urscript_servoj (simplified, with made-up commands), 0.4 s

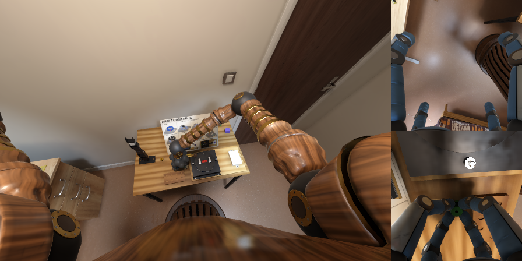R joints 10 71 -129 100 59 -58 -28, 438 60 43, 0 1 -100, -70 72 0, 19, tips 0 -19 178, 19 -1 179, 1 20 179, -20 0 178. L joints 40 89 94 130 -87 -89 -9, 0 674 420, 0 -1 -100, 95 -32 1, 195, tips 0 110 179, 110 0 179, 0 -110 179, -110 0 179. Torso joints 517. Base. Camera 106 -5 988, 54 -8 -84, -13 -99 0
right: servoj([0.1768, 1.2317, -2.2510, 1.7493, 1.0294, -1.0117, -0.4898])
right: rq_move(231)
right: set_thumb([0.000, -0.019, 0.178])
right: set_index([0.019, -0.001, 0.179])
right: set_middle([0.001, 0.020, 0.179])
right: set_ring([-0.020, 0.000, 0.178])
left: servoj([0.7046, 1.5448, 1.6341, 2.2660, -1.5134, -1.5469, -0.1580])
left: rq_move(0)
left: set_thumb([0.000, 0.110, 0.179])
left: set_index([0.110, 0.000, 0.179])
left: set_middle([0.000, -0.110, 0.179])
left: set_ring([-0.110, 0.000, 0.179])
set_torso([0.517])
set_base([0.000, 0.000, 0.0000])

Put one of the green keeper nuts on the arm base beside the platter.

right: servoj([0.1901, 1.4108, -2.2959, 1.9264, 1.0943, -0.9782, -0.8256])
right: rq_move(250)
right: set_thumb([0.000, -0.007, 0.172])
right: set_index([0.001, 0.000, 0.169])
right: set_middle([0.000, 0.003, 0.169])
right: set_ring([-0.003, 0.000, 0.169])
left: servoj([0.7049, 1.5467, 1.6308, 2.2658, -1.5170, -1.5482, -0.1578])
set_torso([0.515])
set_base([0.000, 0.000, -0.0003])
